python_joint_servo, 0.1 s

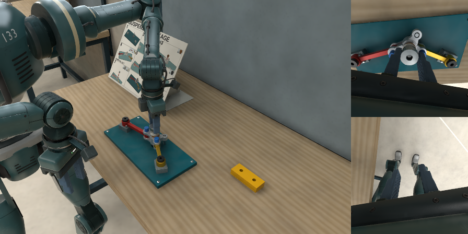R joints 97 10 -104 106 -86 76 70, 352 26 153, 0 0 -100, 41 -91 0, 38. L joints 11 93 -35 133 76 -71 -71, 279 355 96, 0 0 -100, 91 -42 0, 32. Torso joints 473. Base. Camera 859 -147 687, -56 58 -59, 72 69 -1
right.servo_j([1.697, 0.183, -1.812, 1.856, -1.507, 1.327, 1.224])
right.gripper.move(0.038)
left.servo_j([0.199, 1.629, -0.613, 2.329, 1.321, -1.234, -1.232])
left.gripper.move(0.032)
torso.move(0.473)
base.move(0.000, 0.000, 0.000)

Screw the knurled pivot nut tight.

right.servo_j([1.697, 0.183, -1.811, 1.858, -1.508, 1.327, 1.226])
left.servo_j([0.189, 1.633, -0.606, 2.333, 1.320, -1.230, -1.696])
left.gripper.move(0.000)
